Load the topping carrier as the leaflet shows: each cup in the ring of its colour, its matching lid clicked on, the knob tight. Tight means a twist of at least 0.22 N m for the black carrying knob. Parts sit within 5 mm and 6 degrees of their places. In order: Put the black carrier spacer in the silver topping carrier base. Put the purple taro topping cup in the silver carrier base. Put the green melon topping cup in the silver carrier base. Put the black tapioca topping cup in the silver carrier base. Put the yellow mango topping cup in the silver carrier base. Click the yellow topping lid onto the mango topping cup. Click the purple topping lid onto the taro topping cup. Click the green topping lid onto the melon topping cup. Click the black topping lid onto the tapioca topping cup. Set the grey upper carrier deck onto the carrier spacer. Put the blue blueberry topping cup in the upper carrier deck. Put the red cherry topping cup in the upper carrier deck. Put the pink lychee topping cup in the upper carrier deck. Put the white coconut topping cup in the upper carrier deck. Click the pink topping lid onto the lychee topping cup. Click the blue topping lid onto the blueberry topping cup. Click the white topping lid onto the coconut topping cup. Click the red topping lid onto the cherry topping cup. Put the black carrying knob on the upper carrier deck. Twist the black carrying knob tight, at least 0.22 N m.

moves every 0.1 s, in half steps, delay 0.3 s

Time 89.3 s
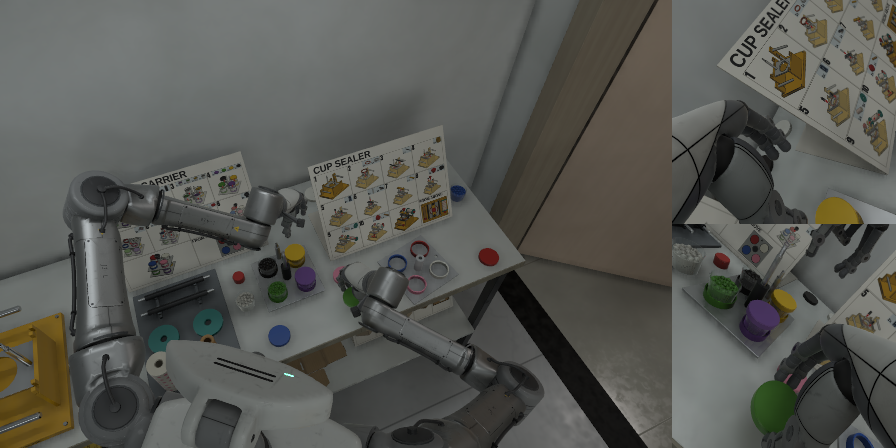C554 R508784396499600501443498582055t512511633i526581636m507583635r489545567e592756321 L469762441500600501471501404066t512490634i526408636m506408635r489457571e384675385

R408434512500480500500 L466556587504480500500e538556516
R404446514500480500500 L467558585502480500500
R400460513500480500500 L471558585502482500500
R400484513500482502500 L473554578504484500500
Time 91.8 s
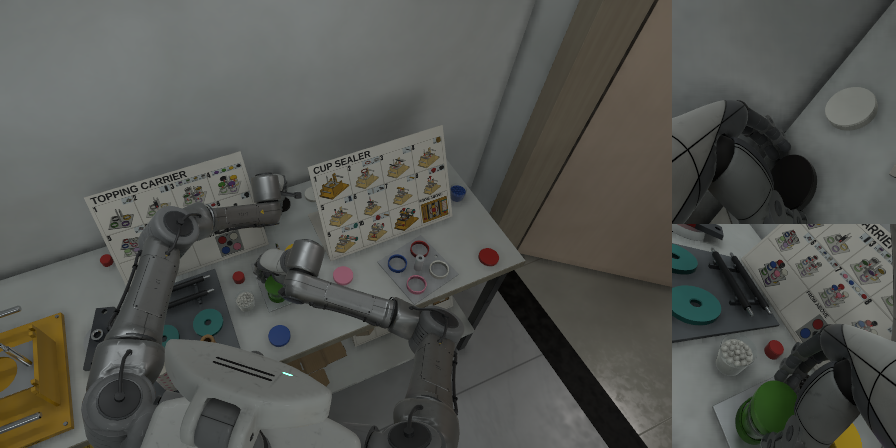C554 R456783403499600501417499555055t512511633i526581636m507583635r489545567e555752352 L453798485500600502502502400067t512491634i526408636m506408635r489457571e408710391

R498508498 Lt501495500i500504500m500505500
R500506498 Lt501495500i500505500m500505500
R500504498 Lm500505500
Lt501494501i500506500m500505500
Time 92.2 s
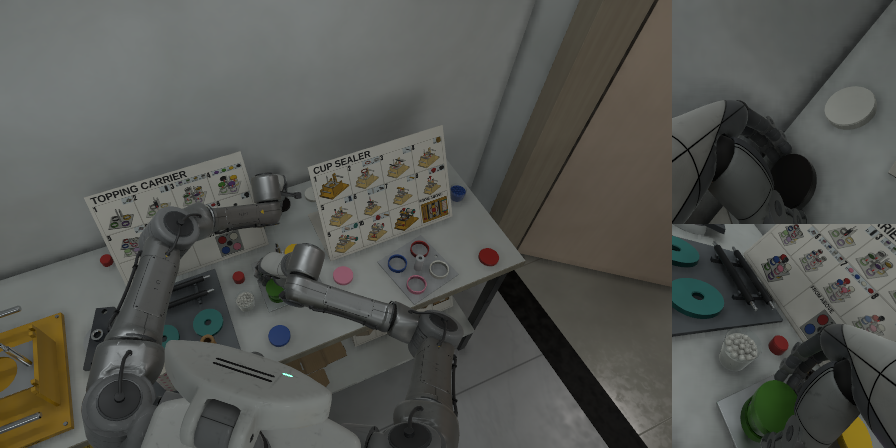C554 R456787403499600501417499555055t512511633i526581636m507583635r489545567e555754350 L453798485500600501502501400062t512490634i526411636m506413635r489457571e408710391

Li500506500m500505500
Lt500499500i500506500m501500500
Lt500498499i500502499m500501499
Lt500496499i499502499m500502499r500500499
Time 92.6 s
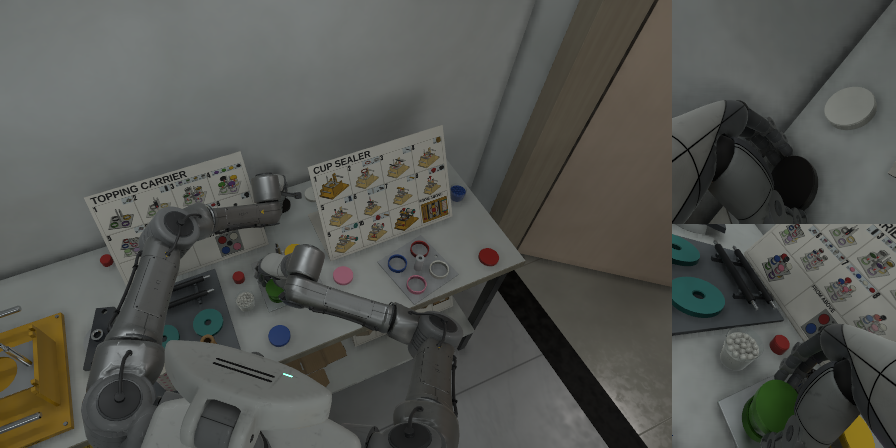C554 R456787403499600501417499555055t512511633i526581636m507583635r489545567e555755350 L453798485500600502502502400056t512489634i526416636m506418636r489457571e408710391

Lr500499497
Rt500503500 Lr500500497
R500498498t500501500i500499500m500499500 Lr500499497
R500496498t500499500i500501500m500501500
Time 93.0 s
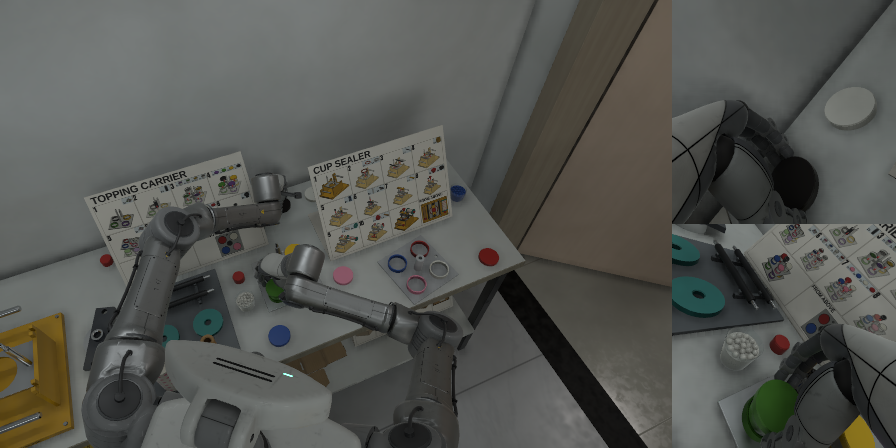C554 R456787403499600501417499555055t512511633i526581636m507583635r489545567e555755350 L453798485500600501502501400055t512490633i526419635m507419635r489457571e408710391

R500494498
R500492498t500499500i500501500m500501500
R502492498t500499500i500502500m500501500
R502492498t499497500i500503500m500503500 L500502496
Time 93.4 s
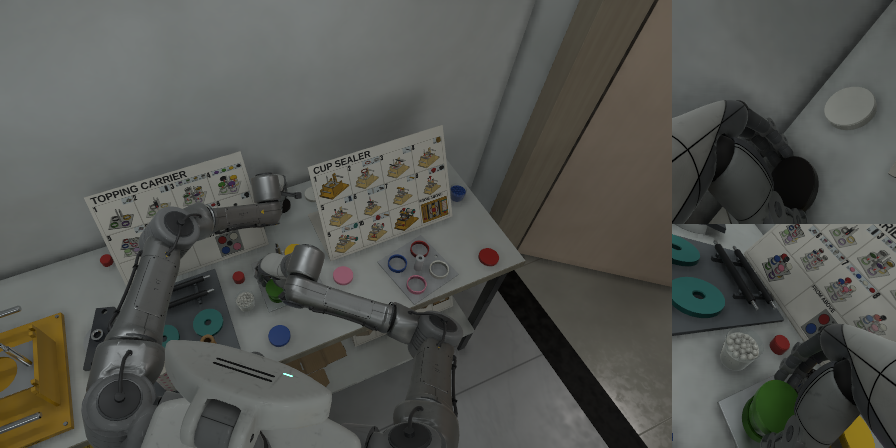C554 R456787403499600501417499555056t512510633i526581636m507583635r489545567e555755350 L453798485500600501502501400055t512490633i526419635m507419635r489456567e408710391

R502490498t499496500i500507500m500507500r500500501 L500498496
R500484498t500498500i500509499m500507500r500499503 L498490498
R500474498t500501500 L498476498
R500462498t500503501i500503500r500499503 L500460496
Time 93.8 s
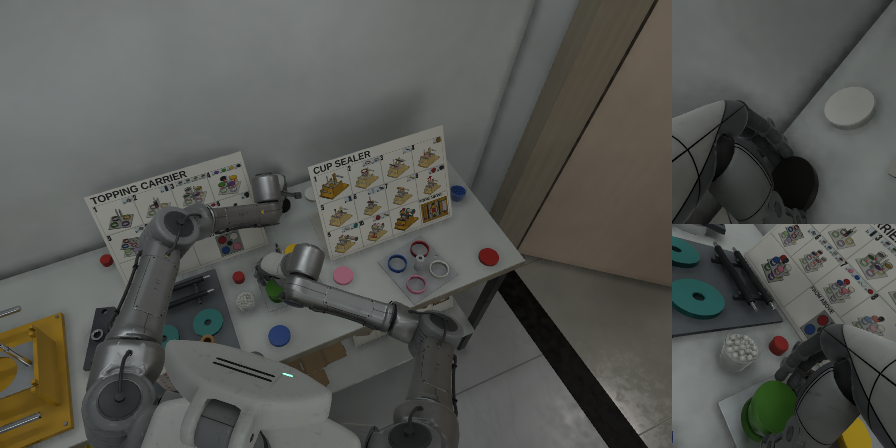C554 R456786402499600501417499555059t512509633i526584636m507585635r489545567e555754351 L453798485500600501502501400055t512489633i525419635m507419635r489456567e408710391

R504444498500502500500m499501500 L501438494500498500500e496458504
R510424501500504500500 L497418492e488440503
R528408503500512500500t500501500e504476515 L498402484500498500500e480430500
R548406505500518500500i500499500m500498501e532452518 L497400472498496500500
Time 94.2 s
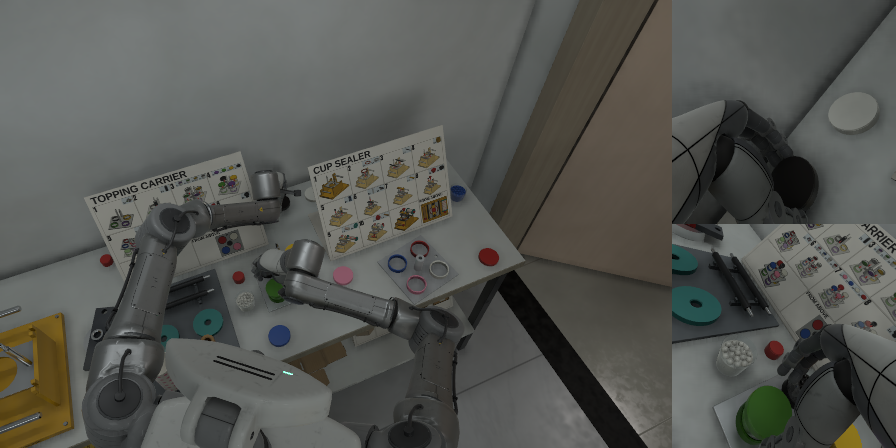C554 R456781403499600501417499555068t512508634i526592635m508591635r489543570e555752352 L453794485500600502502502400054t512489633i525419635m507419635r489456567e406707391

R571420512500524500500t501504500i500495500m500495501 L497402453498494502500
R590440520500530500500t501507500i500492500m500492500 L497410435498494502500
R600466521498534500500t502510500i500490500m500495500 L495432415498494500500
R602482521498536500500t501504500i500495500m500495500 L493454403498492500500e450450480
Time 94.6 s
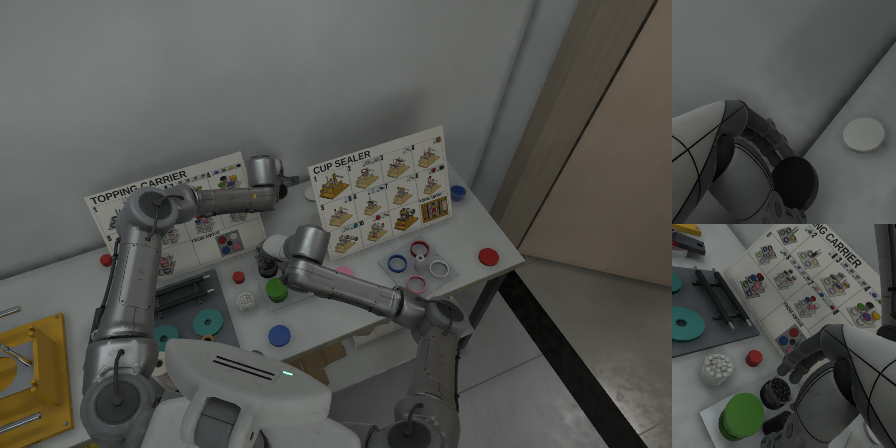C554 R462764404499600501421498562066t512510634i526592636m507592635r489543571e559744356 L453776482500600502504502400054t512489633i525419635m507419635r489456567e400692391

R604498522498536498500t501503500i500496500m500496500 L491478394498492502500e456464481
R608510524498536498500t500499500m500499500 L492494392498494502500e460472481
R610520524500534498500t500503499i499497499m500499499r500500499 L490512390496494500500e465490486
R608526522500534498500t500501500i499500500m500499500r500500501 L490524390496492500500e469500489
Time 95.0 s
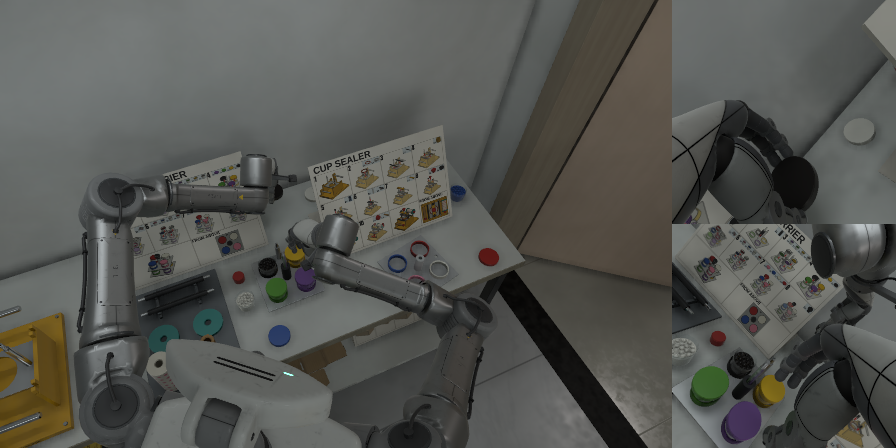C554 R481755408498600501438498578049t513518634i526582636m507585636r489543571e571740352 L452761466500600503510503401054t512489633i525419635m507419635r489456567e388678387

R606530522500536498500i500499500m500499500r500500501 L491534394496492502500e477510493
R604532522500536498500t500502500m500498500r500500499 L493540403498494502500e486518498
R604534522500536500500t500501500i501500500m500499500r500501500 L493540415498494502500
R602536521498534500500t500501500i500501500r500501500 L494536431
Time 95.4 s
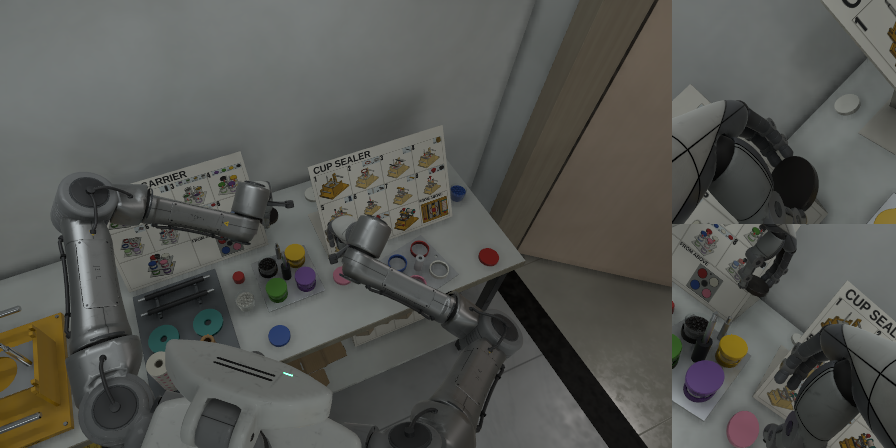C554 R504758413499600501459499591045t513519634i525580635m507582635r489543571e583741343 L450762444500600503515503401054t512489633i525419635m507419635r489456567e379674383

R600538521500534498500r500500501 L495526451498496500500
R600538523500536498500 L497518470
R596538523500536498500 L498508484
R592538520500534498500 L499502492498500502500
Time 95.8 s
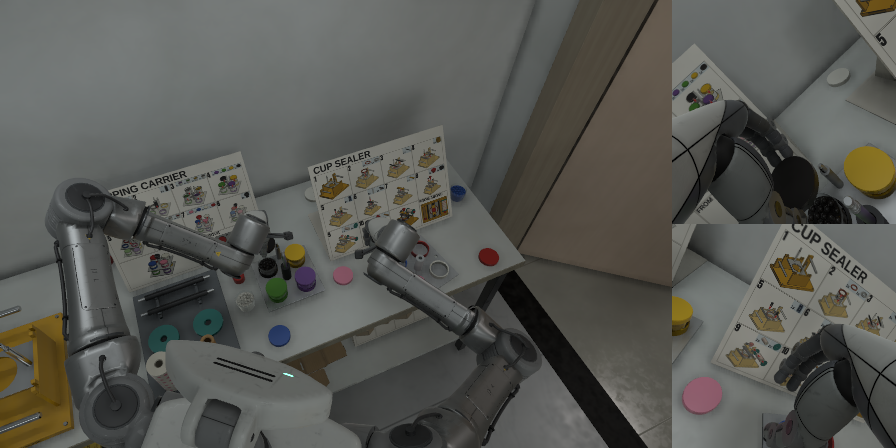C554 R526766418499600500484500599044t514520634i526580636m507581635r489544571e591744334 L448770426499600503519503402054t512489633i525419635m507419635r489456567e376678382

R579534517500528498500
R565528513500524498500
R545516509500516498500
R530508505500510498500
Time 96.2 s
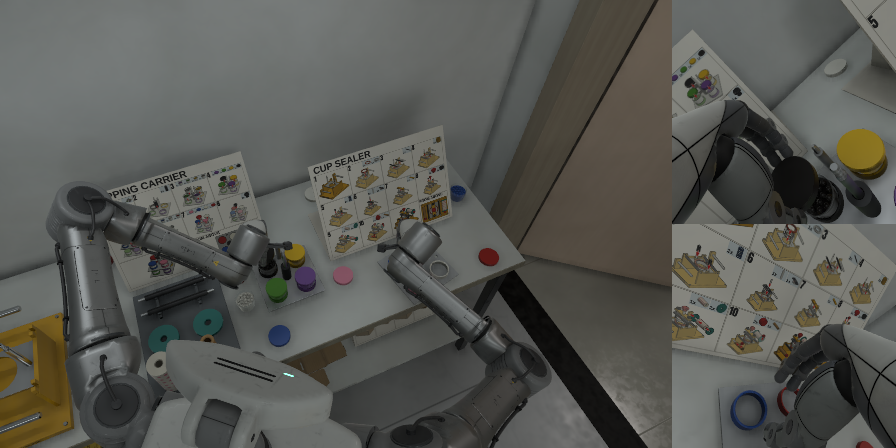C554 R547774423499600500510500600044t514520634i526581636m507581635r489544572e595747328 L448772422499600502520502402054t512489633i525419635m507419635r489456567e375680382

R514504502
R502500498502502498500
R498498498
hold
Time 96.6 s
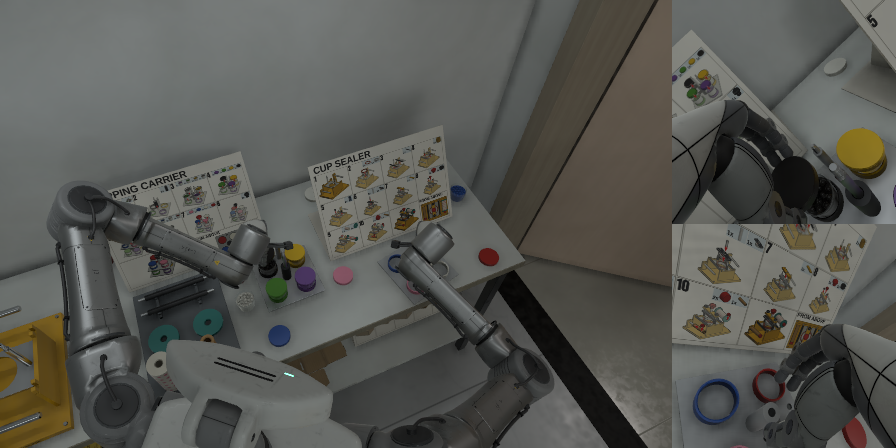C554 R558778426500600499522501597044t514520634i526581636m507581635r489544572e595748326 L448772422499600501520502402054t512489633i525419635m507419635r489456567e376680383

R498498498500500500500 L498500500
L500510502t500495500i500502500
L500524502t500495500
L498532500500500498500t499495500e509522507
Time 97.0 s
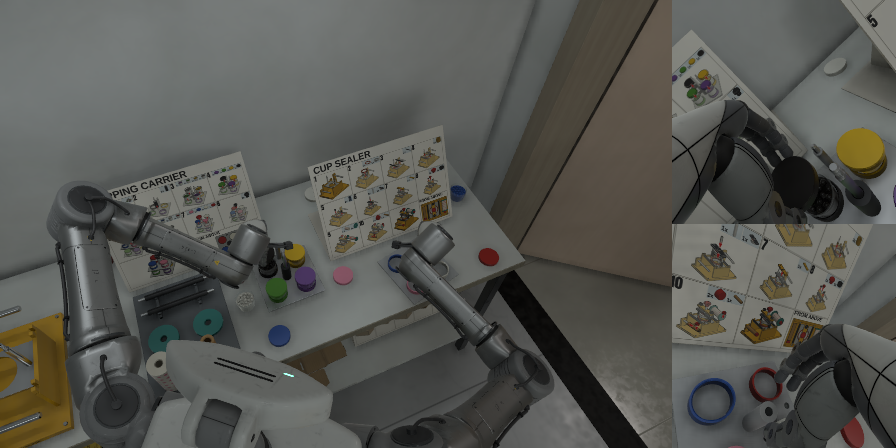C554 R558779426500600500523500597044t514520634i526581636m507581635r489544572e595748325 L448772422499600501520502402054t512489633i525419635m507419635r489456567e376680383

L498534500t499496501
L498534500t499496501
L498532498t499496500
L500524498t499495500i500502500
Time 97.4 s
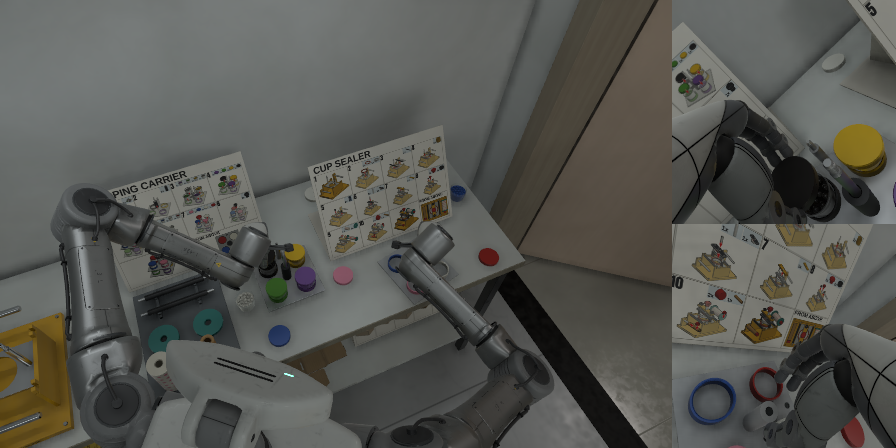C554 R558779426500600500523500597044t514520634i526581636m507581635r489544572e595748325 L448777423499600501520501402054t512489634i526419635m507419635r489456567e376683383

L500520498t499495500
L500516498t499496500
L500514496t499496500
L498512498t499496500
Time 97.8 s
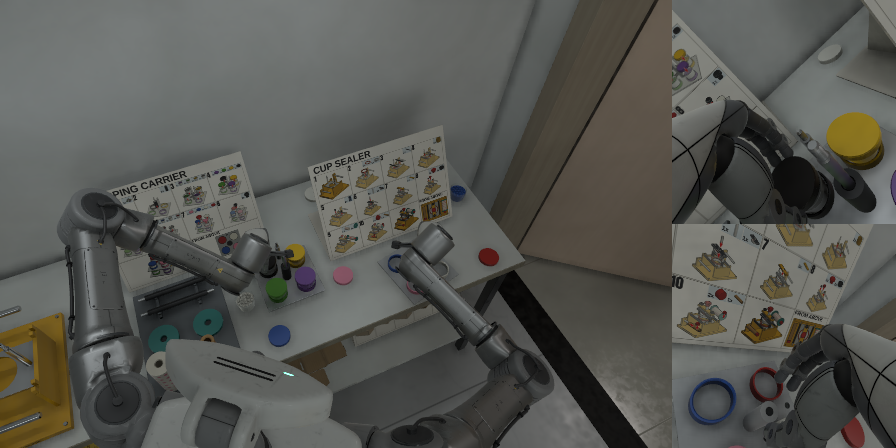C554 R558779426500600500523500597044t514520634i526581636m507581635r489544572e595748325 L448784423499600501520501402054t512489634i526419636m507419635r489456567e377688384

L498510498t499496500
Lt499496500
Lt499496500
Lt499496500
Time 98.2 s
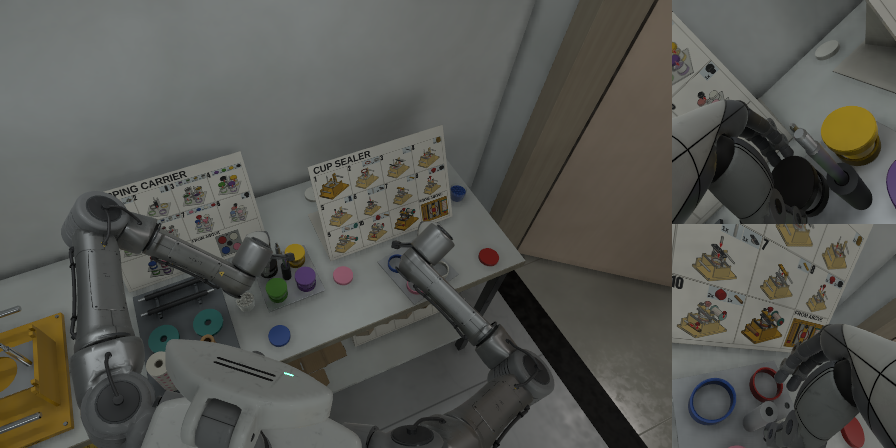C554 R558779426500600500523500597044t514520634i526581636m507581635r489544572e595748325 L448787423500600501520501402054t512489634i526419636m507419635r489456567e378690385

Lt499496499
R500500500 Lt500497500i500502500
R500516500 L498498500t500499500i500501500m500501500
R500534498t500502500i500498500m500498500 L498496500t500500501i500499500m500499500
R500546496t501505500i500494500m500495500e495516491 L498494498t500501500
R498548496 L498492498i500498500m500498500
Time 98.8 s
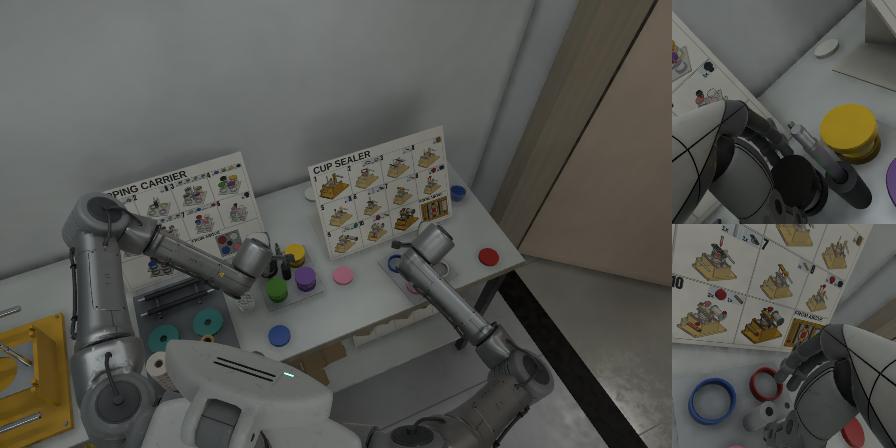C554 R558779426500600500523500597044t514520634i526581636m507581635r489544572e595748325 L448787423500600501520501402054t512489634i526419636m507419635r489456567e378691385

R498536496t501505500i500494500m500495500 L500492498t500501500e508490503
R498520496t501504500i500494500m500495500 L500492498t500503500i500497500m500497500e508492501
R500508498t501504500i500494500m500495500 L500490498t499504500i500494500m500493500r500500501
Rt501504500i500494500m500495500 L496488498t500502500i500492500m500492500r500501503
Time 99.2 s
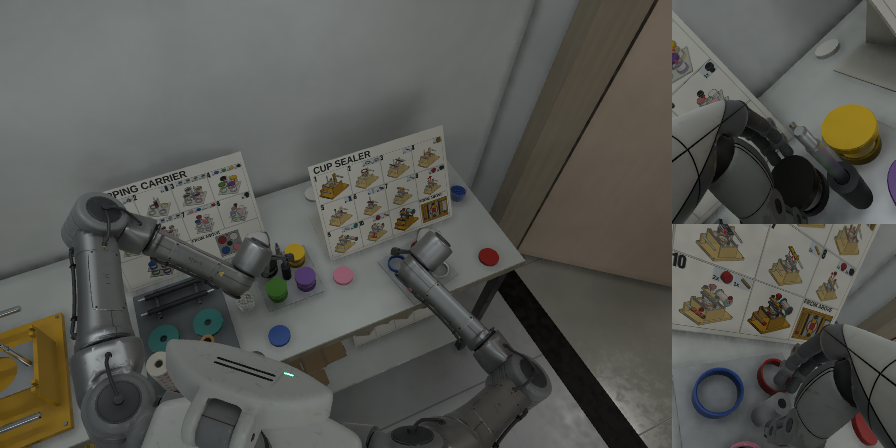C554 R558788426500600500523500597036t514524634i526576636m507577635r489544572e594751323 L448787423500600501520501402057t512490634i526417636m507418635r489456567e377691385

Rt501504500i500494500m500495500 L490472501
Rt501504500i500494500m500495500 L478464502500502500500t500498500m500497500r500501503
Rt500499500i500494500m500495500 L459446506500506500500t500497499
Ri500494500m500495500 L441432508498512500500m500499500e438442461
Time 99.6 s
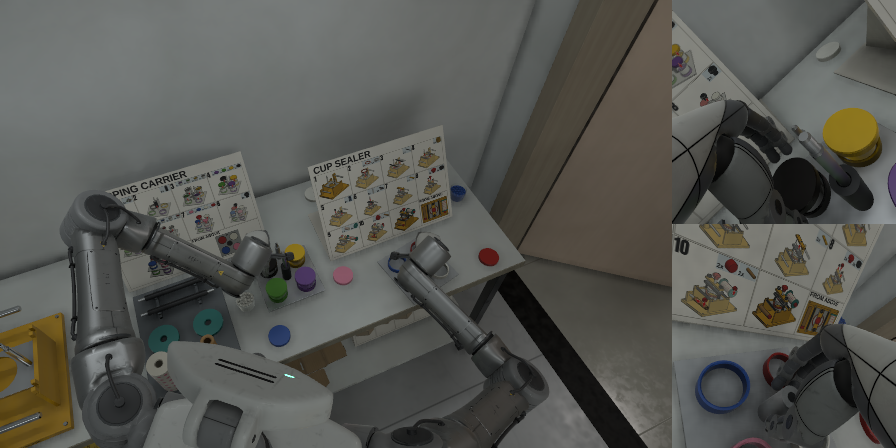C554 R558791426500600500523500597025t515528634i526569636m506571635r489544572e594754323 L448785423500600501520501402066t511494634i526412636m507411635r489456568e377689384

Ri500499500m500495500 L422426510498516500500e425438448
Rm500495500 L413428508498516500500t500499500e418446437
Rt500502500i500499499m500499500 L415446509498514500500e426464438
Rt501508499i499494499m500498499r500500499 L424464510500512500500e440478445
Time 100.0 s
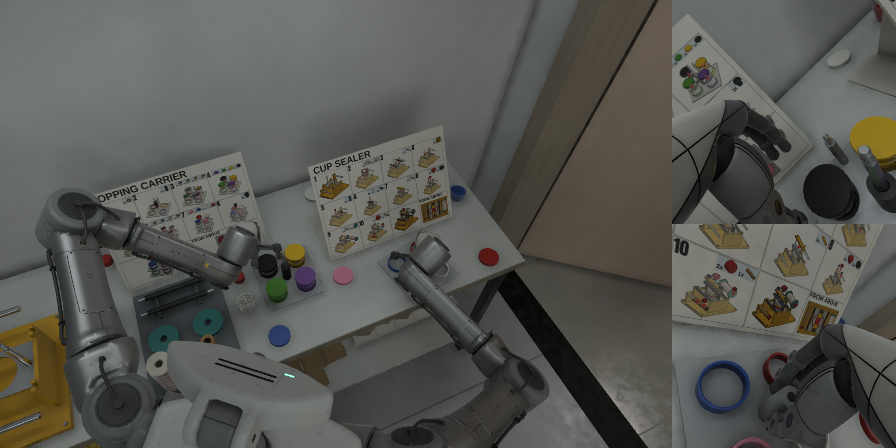C554 R558791426500600500523500597019t515529634i526563636m506565635r489544572e594753323 L440775424500600501516501401066t512491634i526409636m507409635r489457571e368680379

Rt501511498i499493498m500497498r500500497 L445484508500508502500
Rt501509498 L465496504
Rt501510498m500496498r500500497 L486502500500502500500
Rt501512497i499495498m500496498r500500497
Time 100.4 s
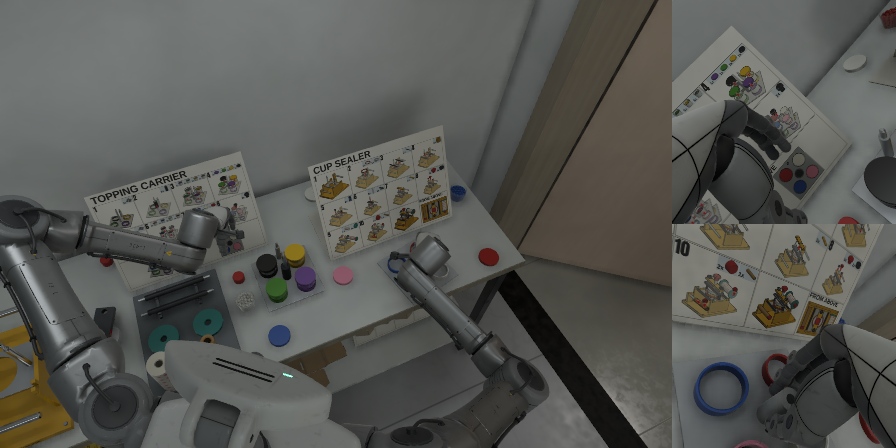C554 R558791425500600500523500597018t515528634i526562636m507563636r489544572e594753322 L423763426500600500505500400066t512490634i526409636m507408635r489457571e352672366

Rt501512497r500500497
Rt501512497r500500497
Rt501511497i498494498r500500497 L500498498
Rt501511498r500501497
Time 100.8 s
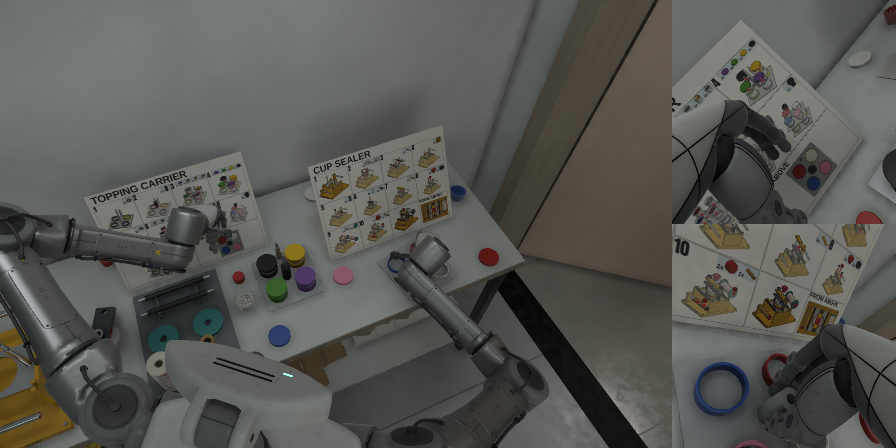C554 R558791426500600500523500597016t515529634i526560635m507562635r489544568e594753323 L418763427499600500502500400066t512490634i526409636m507408635r489457571e349672363

R500494498t501511498r500501497
R500488498t501511498i499494498r500501497
R498478498t501511497r500501498
R494464497t501511497i499493498
